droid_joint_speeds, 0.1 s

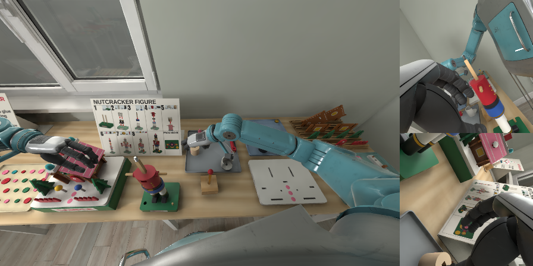R joints 42 42 -57 114 49 -55 -22, 452 -102 138, 36 -4 -93, 25 97 5, 64, tips 15 7 124, 24 86 125, 7 86 125. L joints 60 55 -58 76 142 -95 -80, 391 254 261, -33 -47 -82, 13 84 -53, 43, tips 15 -18 124, 24 -76 126, 7 -76 126. Torso joints 419. Base. Head -16 48. Camera 111 -22 624, 64 -18 -74, -28 -96 0

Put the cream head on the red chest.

[-0.02, -0.54, 0.10, -0.59, -0.90, -0.39, 0.97, 0.33, 0.000, 0.000, 0.000, 0.000, 0.000, 0.000, 0.000, 0.000, 0.000, 0.00, 0.00, 0.00, 0.00, 0.00, 0.00, 0.00, 0.56, 0.000, 0.000, 0.000, 0.000, 0.000, 0.000, 0.000, 0.000, 0.000, 0.000, 0.000, 0.000, 0.00, 0.00, 0.00]
